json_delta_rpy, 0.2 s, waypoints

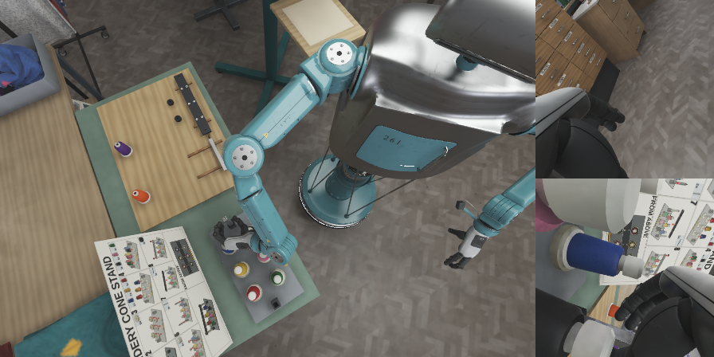R 445 -435 102, -58 -62 -53, 72 -69 2, 34, tips 15 22 125, 21 71 125, 4 71 125. L 294 325 -14, 0 0 -100, -100 0 0, 96, tips 15 12 123, 21 -106 124, 4 -106 125. Base. Camera 510 -258 928, -29 -11 -95, -28 96 -3

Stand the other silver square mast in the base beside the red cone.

{"right": {"position": {"x": 7.0, "y": 7.1, "z": 9.0}, "thumb": {"thumb_x": 0.3, "thumb_y": 0.2, "thumb_z": 0.0}, "index": {"index_x": -0.5, "index_y": 0.0, "index_z": 0.0}, "middle": {"middle_x": 0.0, "middle_y": 0.1, "middle_z": 0.0}}}
